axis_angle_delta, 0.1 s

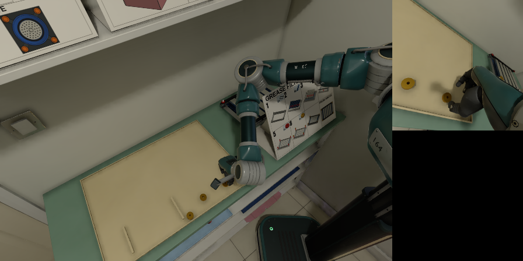R 432 -115 908, 0 0 -100, 41 -91 0, 24, tips 15 19 124, 15 74 125, 6 43 74, -10 40 66, -21 39 60. Base. Camera 479 274 1649, 8 -65 -76, -100 -5 -7

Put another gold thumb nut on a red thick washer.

position: 0.0 0.6 -1.2; rotation: -0.18 0.44 0.88 0.4; gripper: 2.5; thumb: 0.0 0.0 0.0; index: 0.0 -0.1 0.0; middle: 0.0 0.0 0.0; ring: 0.0 0.0 -0.1; little: 0.1 0.0 0.0
base: 0.0 0.0 0.0
